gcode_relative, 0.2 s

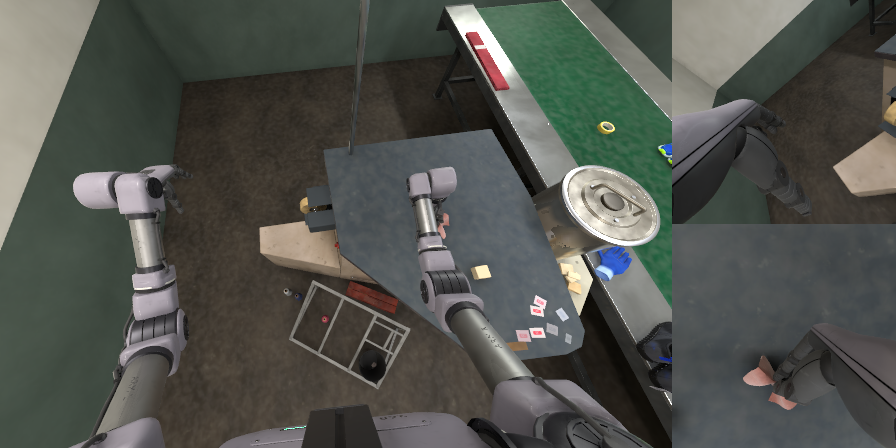R 491 -409 1061, -34 -68 -65, 29 59 -76, 0, tips 14 35 125, 20 48 125, 5 48 125, -11 47 122, -28 49 110. L 592 425 1236, 0 0 -100, -100 0 0, 96, tips 15 12 123, 26 -105 124, 5 -106 125, -16 -106 122, -40 -102 103. Base. Camera 216 -5 1834, 36 -3 -93, -9 -100 0

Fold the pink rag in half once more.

T1 G91 G1 X7.4 Y15.1 Z-5.8 A-0.9 B0.3 C-0.1 S0.0
